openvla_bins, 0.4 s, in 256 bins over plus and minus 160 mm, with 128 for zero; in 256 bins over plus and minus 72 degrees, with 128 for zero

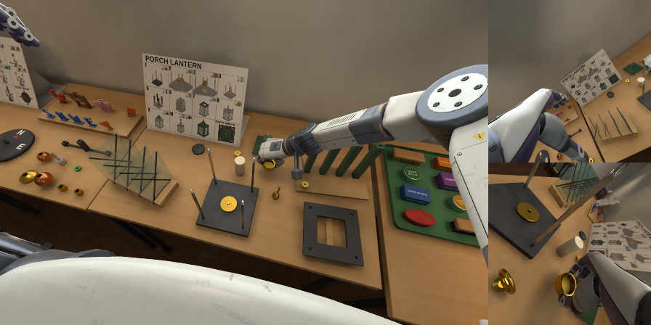R 89 5 775, 5 39 92, -97 -21 14, 23, tips 15 20 124, 15 71 125, 6 44 64, -10 41 57, -21 40 52. L -398 -174 349, 0 57 82, -24 80 -56, 96, tips 15 12 123, 21 -106 124, 4 -106 125, -13 -107 122, -28 -104 102. Base. Head 14 55. Camera 1454, 0 -57 -82

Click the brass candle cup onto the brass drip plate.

128 127 125 128 128 128 20 128 128 128 128 128 128 128 129 127 128 129 127 128 128 128 128 128 128 128 128 128 255 128 128 128 128 128 128 128 128 128 128 128 128 128 128 128 128 128 128 128 128
